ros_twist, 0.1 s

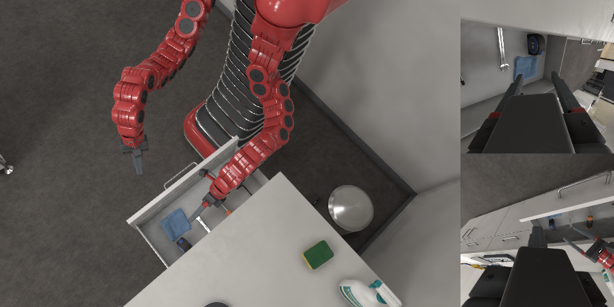R 668 171 291, 26 36 -90, -88 46 -7, 0. L 601 388 156, 66 0 -75, 74 16 65, 60. Camera 739 561 1395, -29 -21 -93, -75 66 9

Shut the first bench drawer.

right_twist: {linear: {x: -0.066, y: -0.020, z: -0.021}, angular: {x: 0.05, y: -0.04, z: 0.11}}
right_gripper: {position: 0.000}
left_twist: {linear: {x: -0.052, y: 0.037, z: 0.186}, angular: {x: -0.01, y: 0.04, z: 0.04}}
left_gripper: {position: 0.060}
